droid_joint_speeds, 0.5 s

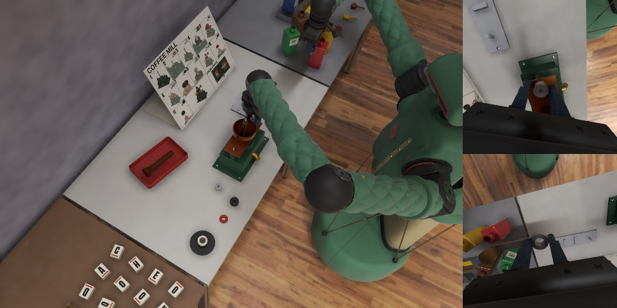R joints 116 67 -84 130 -62 106 -91, 509 -303 241, 0 0 -100, 38 93 0, 33. L joints 130 24 -120 108 122 -71 110, 688 1 140, 0 0 -100, -66 75 0, 36. Torso joints 481. Camera 691 897 1384, 4 -51 -86, -99 -15 4

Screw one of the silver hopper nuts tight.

[0.00, 0.00, 0.00, 0.00, 0.00, 0.00, 0.00, 1.00, 0.21, -0.14, -0.27, 0.00, 0.23, 0.21, 1.44, 0.67, 0.000]
